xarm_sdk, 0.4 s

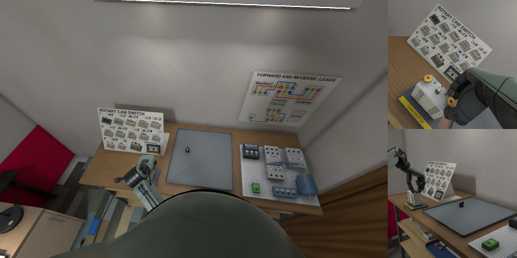R 399 336 112, 0 0 -100, 97 25 0, 30, tips 20 32 148, 31 80 150, 9 81 150, -13 48 80. Base. Camera 103 16 952, 60 13 -79, 21 -98 0
arm.set_servo_cartesian([398.8, 335.7, 111.7, 180.0, 0.0, 104.2])
arm.set_gripper_position(218)
arm.move_thumb(19.6, 31.9, 148.2)
arm.move_index(31.0, 80.4, 150.1)
arm.move_middle(8.6, 80.7, 149.6)
arm.move_ring(-13.3, 48.4, 79.7)
base.move(0.0, 0.0, 0.0)

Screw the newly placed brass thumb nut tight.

arm.set_servo_cartesian([398.7, 334.5, 111.8, 180.0, -0.3, 121.3])
arm.move_thumb(19.7, 31.8, 148.2)
arm.move_index(31.0, 80.3, 150.1)
arm.move_ring(-13.3, 48.3, 79.7)
